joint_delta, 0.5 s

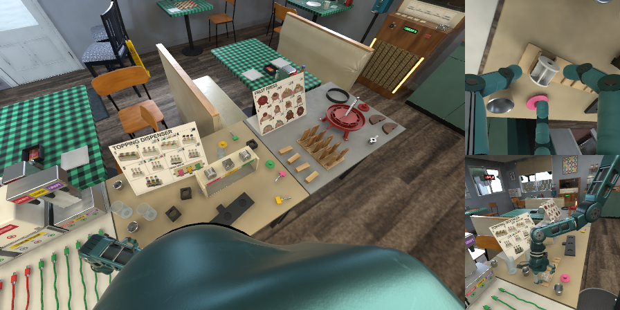R joints -50 21 64 17 -71 130, 345 314 70, 3 -31 -95, 11 -94 31, 62, tips 0 -39 153, 34 20 152, -34 19 152. Torso joints 839. Base. Head -25 55. Camera 95 -31 923, 52 -24 -82, -42 -91 0

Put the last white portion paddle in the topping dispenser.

R502520405510571473498t500501500i500500500m500500500 B500500500
